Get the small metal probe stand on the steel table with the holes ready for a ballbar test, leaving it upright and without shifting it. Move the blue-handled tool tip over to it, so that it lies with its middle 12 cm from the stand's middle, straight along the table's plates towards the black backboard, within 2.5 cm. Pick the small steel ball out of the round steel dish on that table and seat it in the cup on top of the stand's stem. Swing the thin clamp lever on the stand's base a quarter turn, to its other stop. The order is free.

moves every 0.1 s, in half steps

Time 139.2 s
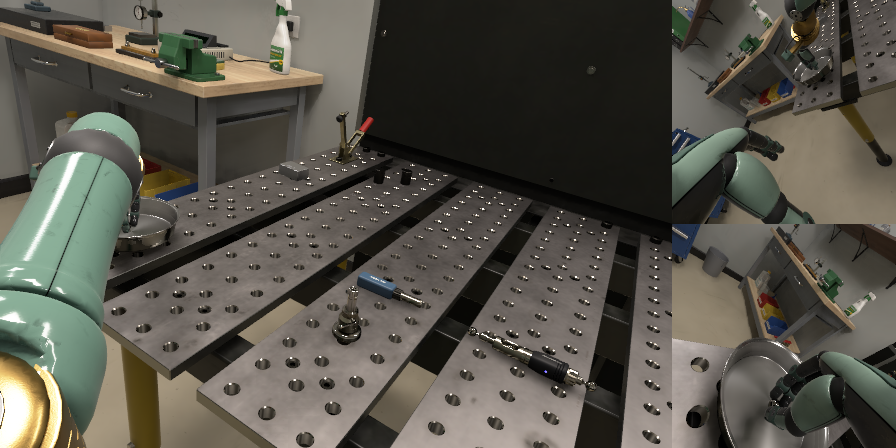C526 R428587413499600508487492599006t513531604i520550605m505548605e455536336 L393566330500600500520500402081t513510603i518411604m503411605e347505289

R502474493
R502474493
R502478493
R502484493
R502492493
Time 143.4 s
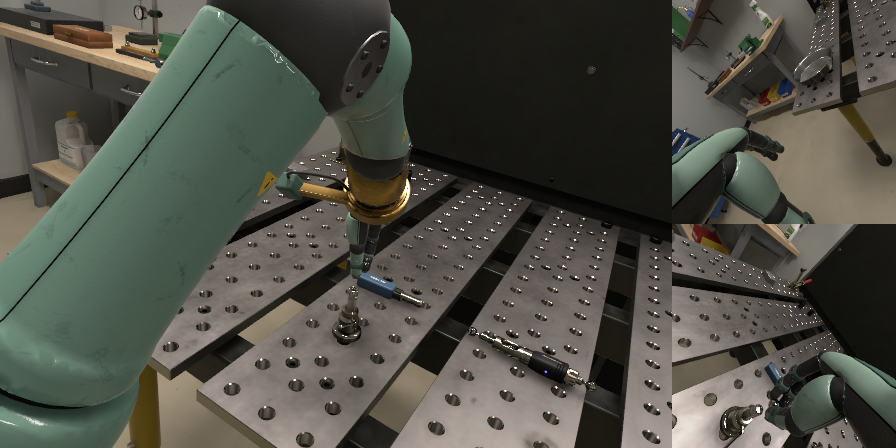C526 R515570370500600500527500596006t513531604i520550605m505548605e495501300 L393566330500600500520500402081t513510603i518411604m503411605e347505289

R497512497
R496524498
R497526500
R497520500
R497514497
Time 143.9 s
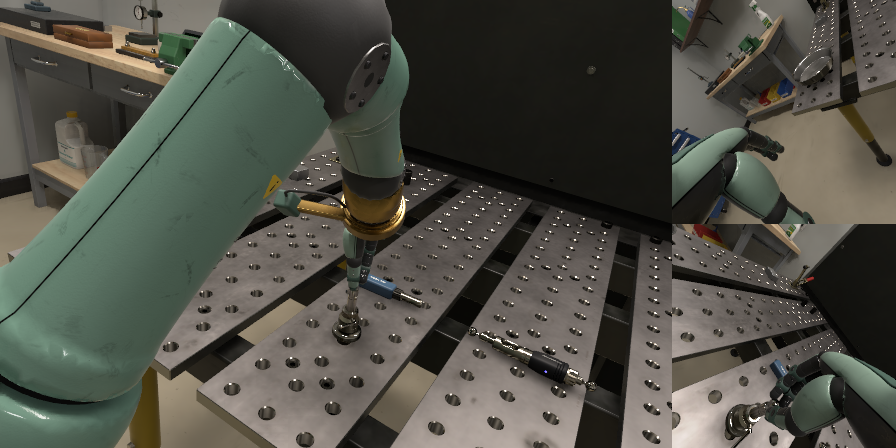C526 R515575370500600500527500596006t513531604i520550605m505548605e496503302 L393566330500600500520500402081t513510603i518411604m503411605e347505289

R497510497
R497506497
R497504497
hold
hold
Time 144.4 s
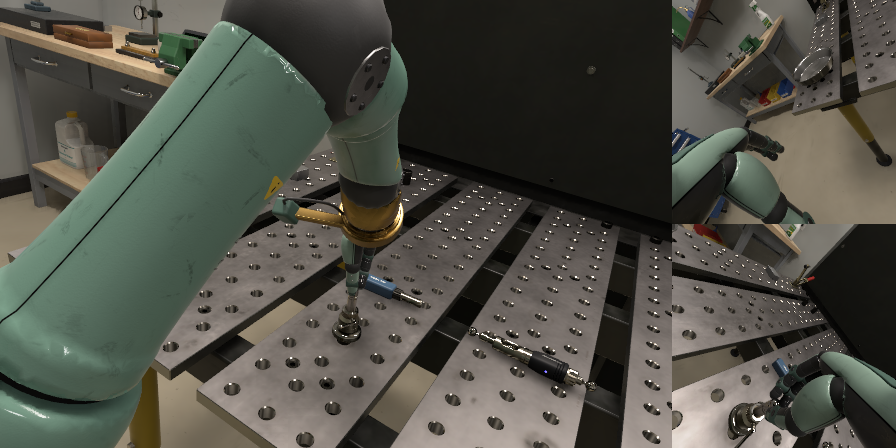C526 R515576370500600501527499596006t513531604i520550605m505548605e496503303 L393566330500600500520500402081t513510603i518411604m503411605e347505289

R499500498500500500500
hold
hold
hold
hold
